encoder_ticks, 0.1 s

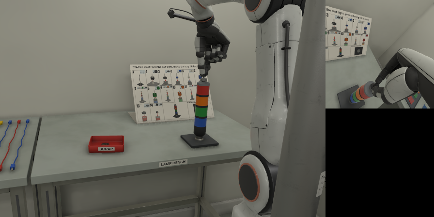R joints 22 6 85 -51 76 33, 585 -298 296, 1 0 -100, 35 -94 0, 2, tips 21 49 176, 23 80 178, 9 65 89, -14 61 80, -31 60 72. Torso joints 389. Camera -215 487 461, 77 -57 -28, -58 -81 4
2295,2122,3011,1471,2917,2427,2,21,49,176,23,80,178,9,65,89,-14,61,80,-31,60,72,389

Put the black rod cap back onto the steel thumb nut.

2294,2121,3024,1472,2904,2439,0,22,59,174,24,71,175,9,64,89,-14,61,80,-31,60,73,389
